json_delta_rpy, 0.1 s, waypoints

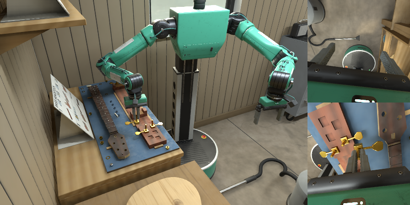R 464 -469 145, 1 -1 -100, 8 -100 1, 8. L 701 130 198, 0 0 -100, 0 -100 0, 110. Base. Camera 1442 -555 833, -84 16 -52, 19 98 -2

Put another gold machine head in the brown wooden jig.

{"right": {"position": {"x": 52.6, "y": 55.4, "z": -9.5}, "rotation": {"roll": 0.2, "pitch": 0.0, "yaw": 8.2}, "grip": 0.00}, "left": {"position": {"x": 0.3, "y": 0.2, "z": -0.5}, "rotation": {"roll": -0.1, "pitch": 0.0, "yaw": 0.0}}, "base": {"forward": 0.3, "left": 0.0, "turn_left": 0.0}}
